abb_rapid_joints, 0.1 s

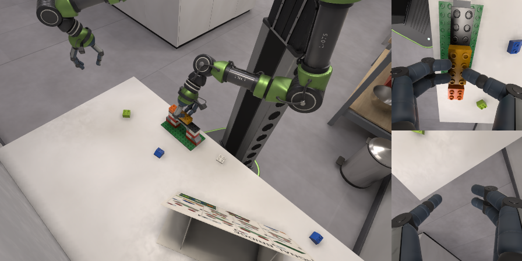R joints 0 51 24 -1 -116 -1, 646 -227 963, -1 0 -100, 100 1 -1, 46, tips 0 -33 146, 12 31 146, -12 31 146. L joints -47 -20 108 -39 -76 -100, 317 70 875, 2 -2 -100, 90 44 0, 14, tips 0 16 129, 12 -16 131, -12 -15 131. Torso joints 776. Base. Camera 567 662 1629, -28 -54 -80, -94 33 11
T_ROB_R: MoveAbsJ [0.4,51.1,24.0,-0.8,-115.5,-0.9], vmax, fine, tool0;
T_ROB_R: g_MoveTo 46.4;
T_ROB_R: Set_thumb [0.0,-32.6,145.6];
T_ROB_R: Set_index [11.5,30.9,146.5];
T_ROB_R: Set_middle [-11.5,30.9,146.5];
T_ROB_L: MoveAbsJ [-46.6,-20.4,107.5,-39.2,-75.6,-100.4], vmax, fine, tool0;
T_ROB_L: g_MoveTo 14.5;
T_ROB_L: Set_thumb [0.0,16.2,128.7];
T_ROB_L: Set_index [11.5,-15.5,130.9];
T_ROB_L: Set_middle [-11.5,-15.2,130.9];
Set_torso [776.0];
Set_base [0.0,0.0,0.0];

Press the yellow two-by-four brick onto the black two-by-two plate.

T_ROB_R: MoveAbsJ [0.4,51.3,23.5,-0.8,-115.3,-0.9], vmax, fine, tool0;
T_ROB_R: Set_thumb [0.0,-32.5,144.9];
T_ROB_R: Set_index [11.5,30.4,146.2];
T_ROB_R: Set_middle [-11.5,30.4,146.2];
T_ROB_L: MoveAbsJ [-46.6,-20.2,105.9,-39.4,-74.5,-99.5], vmax, fine, tool0;
T_ROB_L: g_MoveTo 0.0;
T_ROB_L: Set_thumb [0.0,7.7,124.1];
T_ROB_L: Set_index [11.5,-8.6,127.7];
T_ROB_L: Set_middle [-11.5,-8.3,127.6];
Set_base [-0.2,-0.1,0.0];
